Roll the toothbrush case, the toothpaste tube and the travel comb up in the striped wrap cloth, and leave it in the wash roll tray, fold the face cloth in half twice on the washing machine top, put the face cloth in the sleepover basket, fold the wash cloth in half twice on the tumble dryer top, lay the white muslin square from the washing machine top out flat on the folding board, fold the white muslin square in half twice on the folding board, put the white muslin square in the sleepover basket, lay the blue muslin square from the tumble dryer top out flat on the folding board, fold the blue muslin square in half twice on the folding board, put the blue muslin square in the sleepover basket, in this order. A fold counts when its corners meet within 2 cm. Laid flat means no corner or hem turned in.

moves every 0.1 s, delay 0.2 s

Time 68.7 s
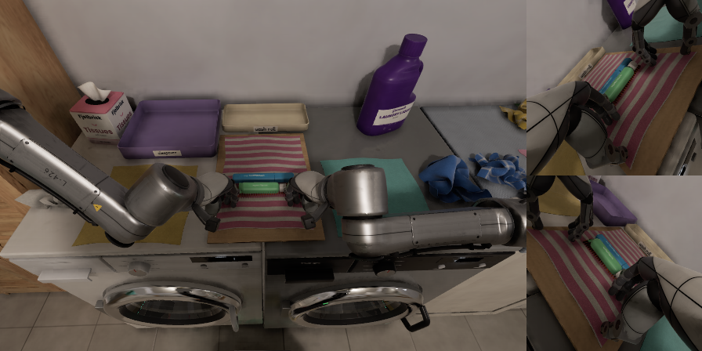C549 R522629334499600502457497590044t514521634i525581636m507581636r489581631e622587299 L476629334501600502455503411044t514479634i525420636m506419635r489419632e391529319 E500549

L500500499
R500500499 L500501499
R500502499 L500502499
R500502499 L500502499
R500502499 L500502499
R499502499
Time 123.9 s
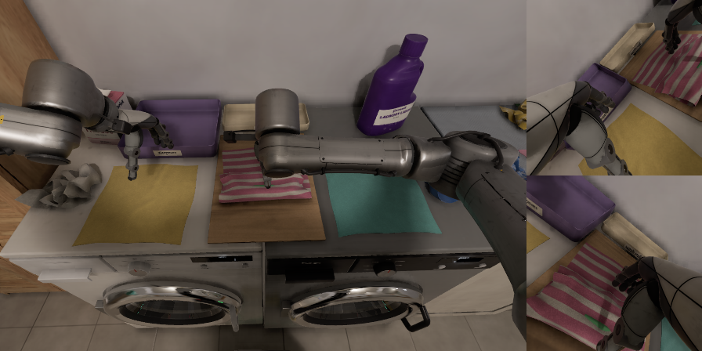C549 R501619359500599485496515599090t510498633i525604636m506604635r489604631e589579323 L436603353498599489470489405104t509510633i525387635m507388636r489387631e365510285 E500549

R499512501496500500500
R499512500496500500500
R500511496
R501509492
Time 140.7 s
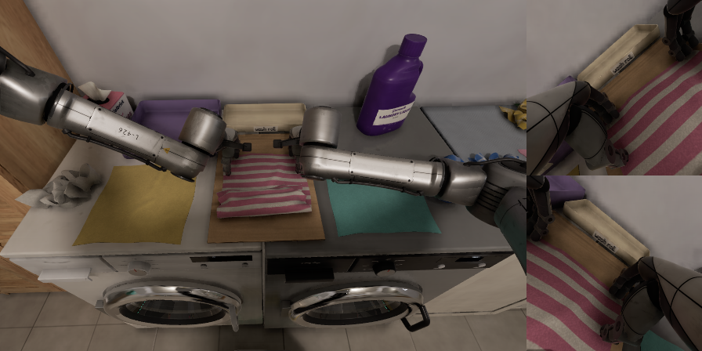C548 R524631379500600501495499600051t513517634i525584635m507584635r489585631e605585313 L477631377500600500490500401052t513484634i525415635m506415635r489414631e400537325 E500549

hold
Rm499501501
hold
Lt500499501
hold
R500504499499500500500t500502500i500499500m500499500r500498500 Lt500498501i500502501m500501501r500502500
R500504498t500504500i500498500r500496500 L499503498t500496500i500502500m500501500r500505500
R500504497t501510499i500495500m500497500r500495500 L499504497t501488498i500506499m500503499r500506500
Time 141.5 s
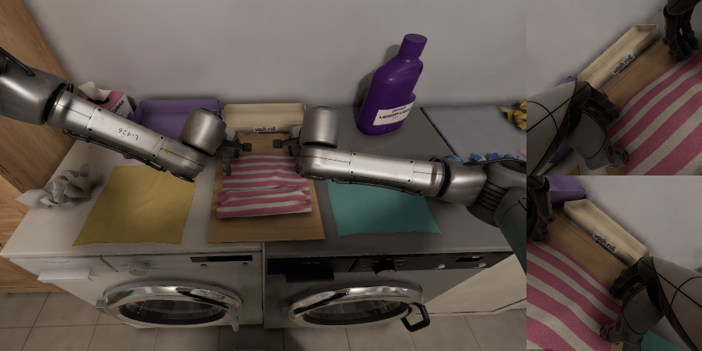C548 R524631379500600501495499600051t513517634i525584635m506584635r489585631e605585313 L477631377501600500490500401052t513483634i525415635m506415635r489414631e400537325 E500549

R500504496t501517497i500491499m500495499r500496500 L499504496t501481496i499511498m500506499r500505500
R500504496t501520496i499488498m500494499r500497500 L499503497t502479496i499511498m500506499r500504500
R500503496t501515497i499488498m500494499r500496500 L499503497t501485497i499510499m500506500r500504500
R501503495t500510498i500491499m500494500r500495500 L499502496t499495500m500505500r500505500
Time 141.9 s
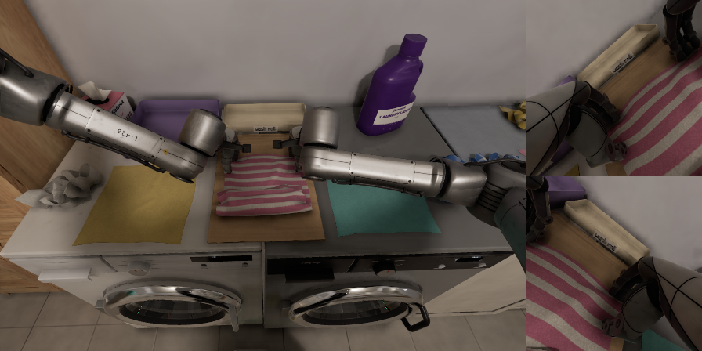C549 R524631378500600501495499600034t515529632i524579635m506580634r489579631e605585313 L477631376501600500489500401032t515470632i524423634m506420634r489421631e400537325 E500549

Rt499506499i500494499m500495500r500495500 L499502495t498513504i501495502m500498502r500501500
R501503496t499503500i500496500m500495500r500495500 L500503495t498512504i501497502m500500502r500501500
R500503496t499501500i500497500r500495500 L500504496t499506502i501497501m500499501r500502500
R500504496t499500500i500497500m500497500r500495500 L499505496t500497500i500502500m500501500r500505500
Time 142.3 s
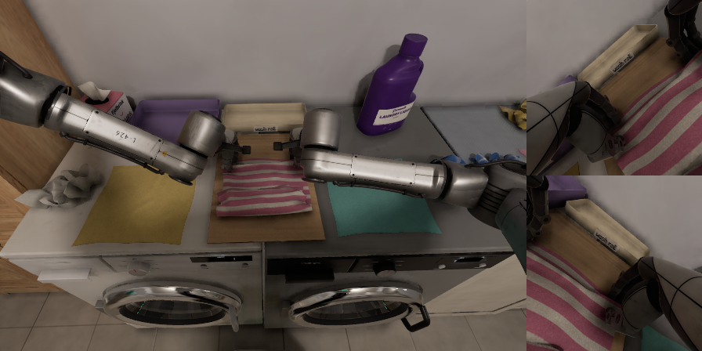C549 R524631377500600501495499600012t518542630i524568633m506573633r489574631e606586312 L477631375501600501490501401025t516467633i524427635m506424635r489425631e399537325 E500549

R500504496t499500501m500498501r500496500 L499505496t501490498i500506499m500504499
R500504496t499502500i500498500m500498500 L499504496t501485496i499509498m500505499
R500504496t499505499i500497500m500498500r500498500 L499504496t501485495i499509498m500505499r500502500
R501504496t499506498i500496499m500497500r500498500 L499503496t500489496i499507498m500504499r500502500
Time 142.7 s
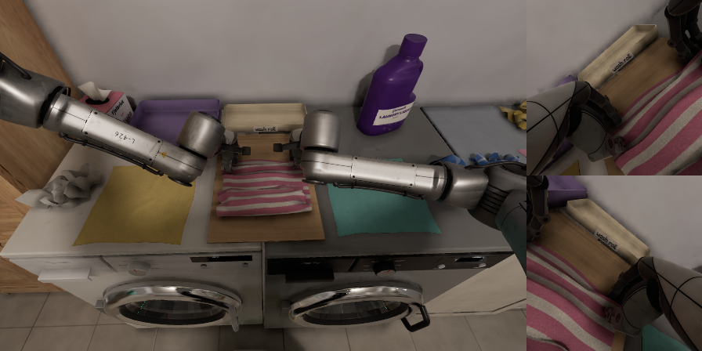C549 R524631376500600501495499600008t517542631i524565633m506568633r489568631e606586312 L477631374501600501490501401019t517463633i525429635m506426634r489429631e399537325 E500549

R501504495t499506498i500496499r500498500 L499503495t499494498i500505499m500503500r500503500
R501504495t499505499i500496500m500498501r500498500 L499503496t499497499i500504499m500503500
R501504495499500500500t499505499m500499501r500498500 L499504496t499497499r500502500
Rt499505498i499495499m500498500r500498500 L499504496t499497499i499505499m500502500r500502500
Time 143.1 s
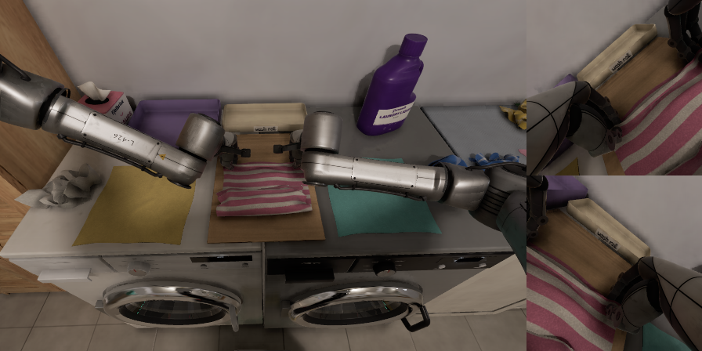C549 R524631375500600501495499600000t518547630i524562632m506565633r489565631e606586311 L477631373501600501489501401001t519451629i524436633m506432633r489432631e399538324 E500549

R501505496t499507498i499494499m500497500r500497500 L499504495t499496499
R500505496t499507498 Lt499496499
R501504496t500507498 L499504496t499496499i500506499m500501500r500501500
R501505495t500508497i499493498m500497500r500498500 L499505495t499495499m500502500r500502500
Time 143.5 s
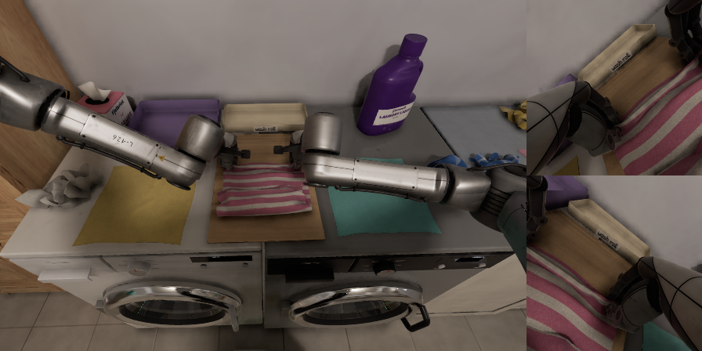C549 R524631374500600501495499600000t518547631i524562633m506563633r489562631e607587311 L476631372501600501490501401000t519451629i524436633m506434633r489434631e398538324 E500549

R501505495t500509497i499492498 L499505495t499495498
R501504496t500509497m500497499r500498500 L499504495t499494498i499507498m500502500r500502500
R501504497t500510496 Lt499494498
Rt500510496i499491497m500497499r500498500 Lt499494498
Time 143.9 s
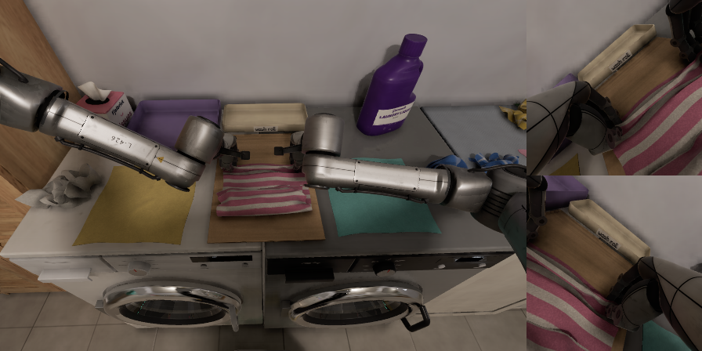C548 R524631373500600501495499600000t518547631i524562634m506561634r489560631e607587311 L476631372501600501490501401000t519450630i525436634m506435633r489436631e398538324 E500549

Rt500510496 Lt499494498i499508498m500501500r500501500
Rt500510496 Lt499494498
Rt500511496m500497499 Lt499493498i499509498m500502500
Rt500511496i499491497 Lt500493497r500501500
R500504498t500511496 Lt500492497i498509497
R500499497499499499500t500511496 L500499497498501501500t500492497i498510497m500502500r500502500
R500493496498498499500t500511496i498490497m500496499r500499500 L500493496t500492497
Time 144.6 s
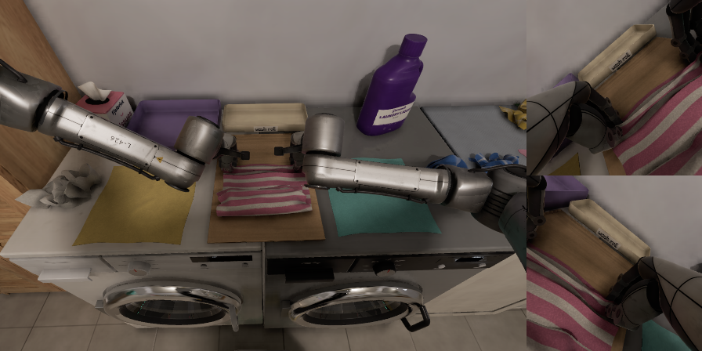C548 R524631373500600501495499600000t518547632i525561634m507561634r489558631e607587311 L476631371501600501490501401000t519450631i525436635m506438633r489438631e398538324 E500549

R500488496t500511496 L500489495t500491497
R499485494500499500500t500512495 L500485493500500501500t500490496i498511496m500502499r500501500
R499485492t501512495i498489496m499496498r500499500 L499485492t500490496r500501500
R500486491t501513495 L500486492t500490496
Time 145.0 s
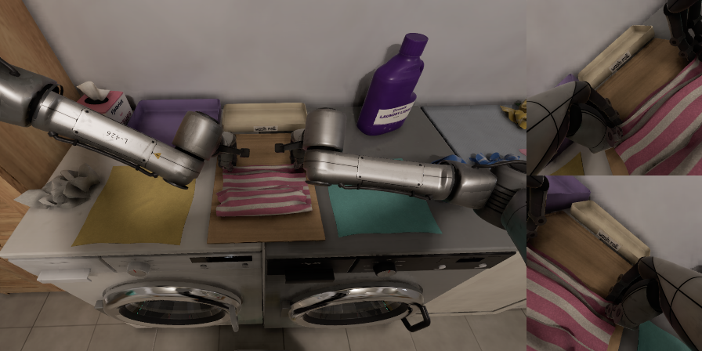C549 R524628371501600499493501600000t518547632i525561635m507560634r489557631e608585311 L476628369500600499489499401000t519450631i525437635m506438634r489440631e397535323 E500549

R500487491t501513495 L500487492t500490496m500502499
R500487491t501513495 L500488491t500490496e499488498
R500488490t501513495 L500489489t500490496
R500489489t501513495 L500489488t500490496r500501500
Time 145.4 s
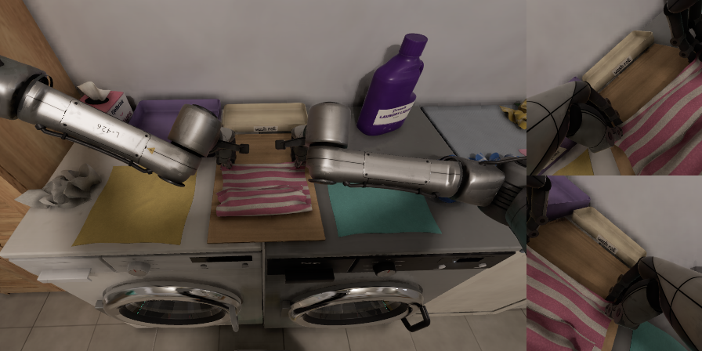C549 R524622368501600500493500600000t518547632i524561635m506559634r489556631e609583311 L476622366500600500489500401000t519450631i525436635m506438634r489441631e396531322 E500549

R500490488t501513495 L500489488t500490496
R500490488t501513495r500499500 L500489488t500490495
R500491487t501513495 L500491487t500490495
R500492487t501513495m500496499e502494501 L500492487t500490496
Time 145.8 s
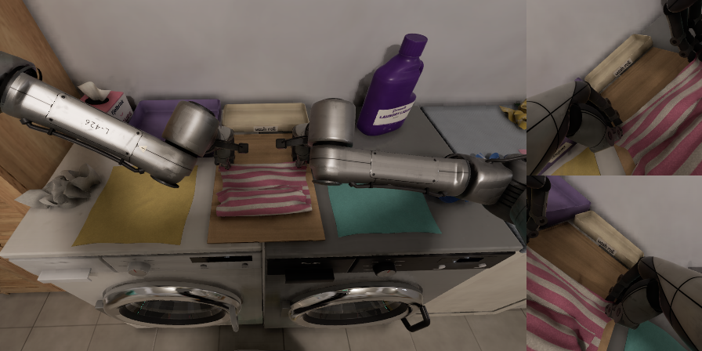C549 R524618364501600500493500600000t518547632i524561635m506559634r489556631e610582311 L476618362500600500489500401000t519450631i525436635m506438634r489441631e395527321 E500549

R500494486t501513495 L500494486t500490496
R500496485t501513494 L500495485t500490496
R500497484t501513494i499488496m500495498 L500496484t500490495
R500497484t501513494 L500497485t500490495
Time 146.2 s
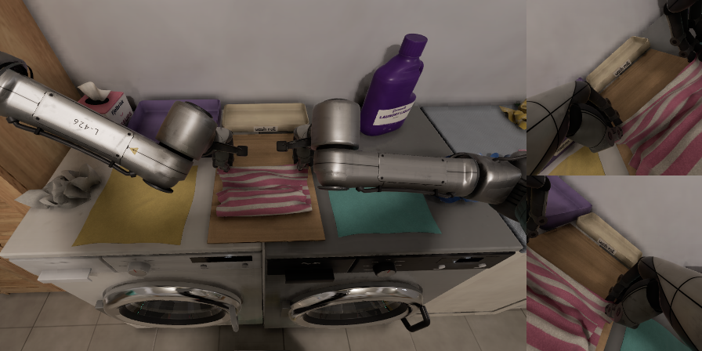C549 R524615358500600500493500600000t518547633i524561635m506559635r489555631e611580311 L476615357500600500489500401000t519450631i525436635m506439634r489442631e394526319 E500549

R500496485t501513495 L500497485t500490496e499496499
R500497485t501514494 L500498484t500490496e502497500
R500500485t501514494 L500501485499500500500t500490496
R500504485t501514494r500499500 L500504486t500490496
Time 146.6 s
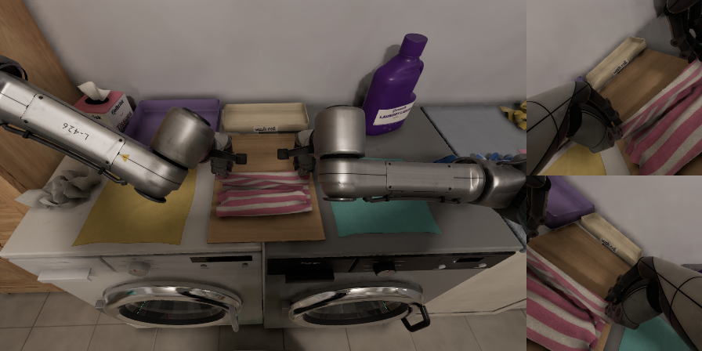C549 R524614352500600500493500600000t518547632i526560635m506559635r489555631e612580310 L476614350500600500489500401000t519450631i525436635m506439634r489442631e393525319 E500549

R500507486t501514494 L499506486t500490496
R500507486t501514494 L499507486t500490495
R500506487t501514494 L500507486t500490495
R500506487t501514494 L500507486t500490496
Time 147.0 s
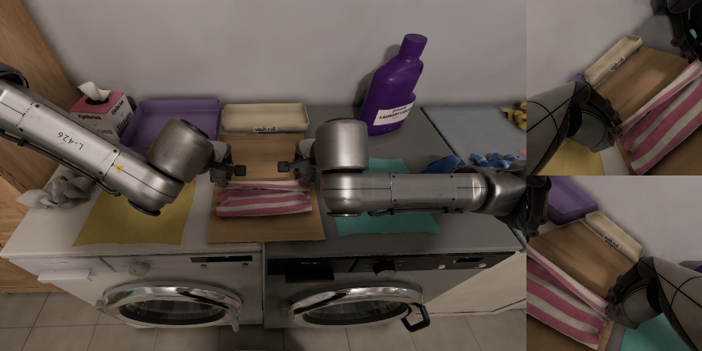C549 R524616347501600500493500600000t518547632i526560635m506559635r489555631e612583309 L476616345500600499489499401000t519450631i525436635m506439634r489442631e393526319 E500549

R500508488t501514494 L500509488t500490496
R500511489t501514494 L500511489t500490496
R500511490t501514494 L500511490t500490496e504511503
R500510491t501514494 L500510491t500490495e503508503
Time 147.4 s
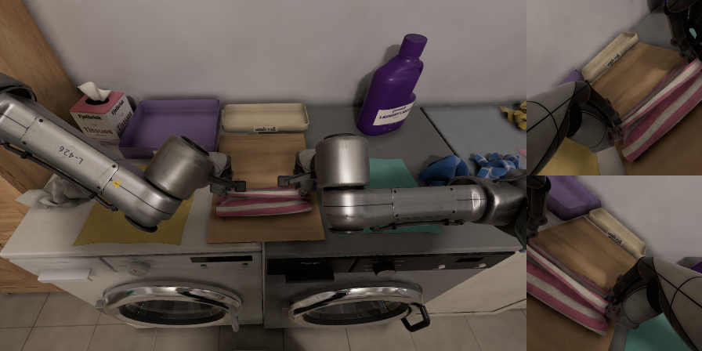C549 R524619342501600500493500600000t518547632i526560635m506559635r489555631e612586307 L476620340500600499489499401000t519450631i525436635m506439634r489442631e393530320 E500549

R501506494t501514494 L500506493t500490495
Rt501514494 Lt500490496
Rt501514494 Lt500490496
R500499499t501514494 Lt500490496
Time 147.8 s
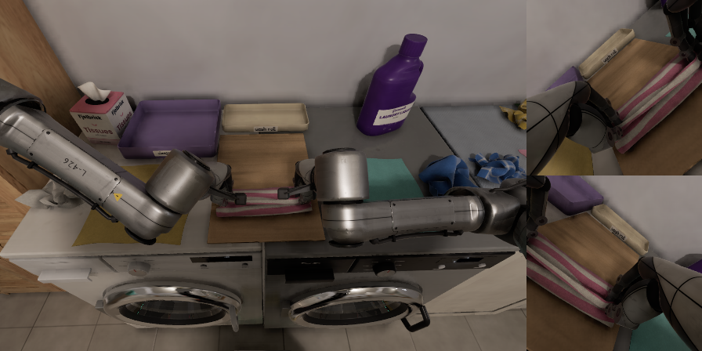C549 R524623339501600500493500600000t518547632i526560635m506559635r489555631e612589305 L476623337500600499489499401000t519450631i524437635m506439634r489442631e394534321 E500549

R499499499499500500500t501514495 L500500500t500492497i499510497m500502500
R498500501496499500500t500509497i498492497m500498499r500502500 L500500502497500500500t499496498i499508497m500501500
R497501502494498500500t499500500i499498499m500501500r500506500 L501499504495499500500t499498499i499507498m500500501
R497500502494498500500t498490501i499505500m500506500r500511500 L501498503494499500500t499501500i499505498m500499500r500498500
R499500500495499500500t499492502i499501500m500502500r500506500e501493504 L500498501494500500500t498507502i500502500m500498501r500496500
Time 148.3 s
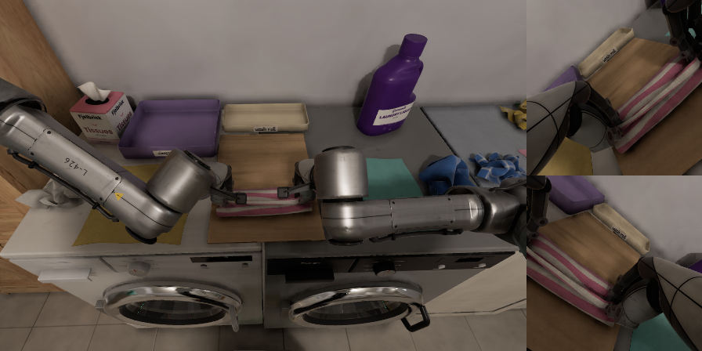C549 R523623339501600497492503600000t518547633i526560635m506559635r489555631e612589306 L476624337500600497489497401000t519450631i525437635m506439634r489442631e394534321 E500549

R500499499495500501500t498490502i500505501m500505501r500505500 L500498500495500499500t497514503i500496500m500494501r500491500
R500498499495500501500t499496501m500502501 L500499499495500499500t498511503i500497501m500498501r500495500
R500498499495500500500t499495500i500505500m500505500r500505500 L499499499495500500500t498509501i500494500m500496500r500495500
R500499499494500500500t500500499i500500499m500501500r500501500 L499499499495500501500t500502500i500499500m500499500r500499500
